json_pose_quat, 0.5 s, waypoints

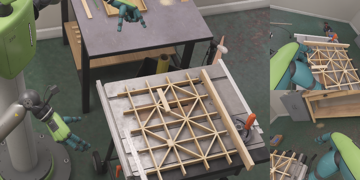R 546 -246 306, 53 56 -64, 69 -72 -7, 96, tips 15 -12 123, 23 106 124, 6 106 125, -10 40 79, -22 40 84. L 482 280 367, 54 -56 -63, -64 -76 12, 72, tips 15 12 123, 15 -106 124, 6 -44 74, -10 -40 66, -22 -39 60. Camera 999 -1004 1636, -22 60 -77, 90 44 8
{"right": {"position": [0.546, -0.246, 0.306], "rotation": [0.188, -0.846, -0.320, -0.383], "gripper": 0.096, "thumb": [0.015, -0.012, 0.123], "index": [0.023, 0.106, 0.124], "middle": [0.006, 0.106, 0.125], "ring": [-0.010, 0.040, 0.079], "little": [-0.022, 0.040, 0.084]}, "left": {"position": [0.482, 0.280, 0.367], "rotation": [0.197, 0.856, -0.287, 0.382], "gripper": 0.072, "thumb": [0.015, 0.012, 0.123], "index": [0.015, -0.106, 0.124], "middle": [0.006, -0.044, 0.074], "ring": [-0.010, -0.040, 0.066], "little": [-0.022, -0.039, 0.060]}}

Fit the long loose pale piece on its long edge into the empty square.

{"right": {"position": [0.546, -0.238, 0.304], "rotation": [0.178, -0.839, -0.343, -0.384], "gripper": 0.088, "thumb": [0.015, -0.004, 0.124], "index": [0.024, 0.094, 0.125], "middle": [0.006, 0.097, 0.125], "ring": [-0.010, 0.040, 0.066], "little": [-0.021, 0.039, 0.060]}, "left": {"position": [0.485, 0.280, 0.359], "rotation": [0.197, 0.857, -0.289, 0.379], "gripper": 0.062, "thumb": [0.015, 0.004, 0.125], "index": [0.015, -0.098, 0.126], "middle": [0.006, -0.043, 0.075], "little": [-0.021, -0.039, 0.060]}}
